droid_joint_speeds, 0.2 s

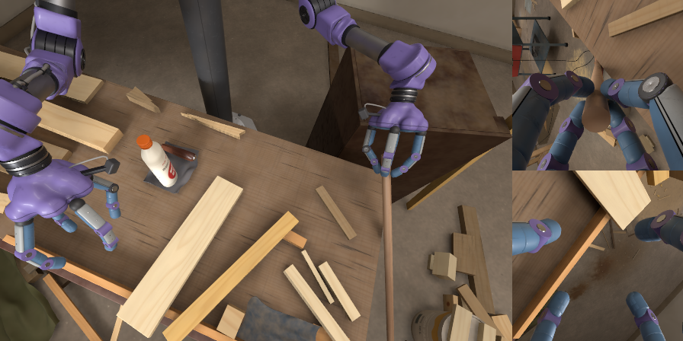R joints 26 30 93 61 -111 83, 700 -470 973, 46 -8 -88, 59 -72 37, 110, tips 0 -65 179, 65 0 179, 0 65 179, -65 -1 179. L joints 27 13 77 59 -73 45, 809 269 908, 67 -37 -64, -70 -61 -38, 19, tips 0 18 178, 19 1 179, 0 -21 179, -19 1 178. Camera 922 -193 1500, -38 19 -90, 40 92 3

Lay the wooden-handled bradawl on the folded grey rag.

[0.00, 0.00, 0.00, 0.00, 0.00, 0.00, 0.43, 0.000, 0.000, 0.000, 0.000, 0.000, 0.000, 0.000, 0.000, 0.000, 0.000, 0.000, 0.000, -0.13, 0.04, 0.07, 0.07, 0.10, -0.11, 0.98, 0.000, 0.000, 0.000, 0.000, 0.000, 0.000, 0.000, 0.000, 0.000, 0.000, 0.000, 0.000]
